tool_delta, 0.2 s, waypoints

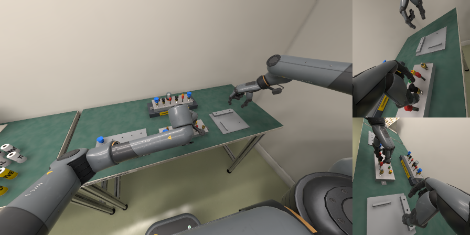R 327 396 504, -4 100 2, -88 -4 48, 29, tips 17 15 123, 26 77 125, 6 44 75, -13 40 67. L 69 465 395, -4 99 12, -47 9 -88, 18, tips 17 -22 124, 26 -70 125, 6 -44 72, -13 -40 65. Base. Head -14 45. Camera 536, 0 71 71, 100 0 0

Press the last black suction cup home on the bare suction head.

R500500500500500500501t500500500i500500500m500500499r500500500 L500500500500500500499t500501500i500500500m500501502r500500502 B500500500
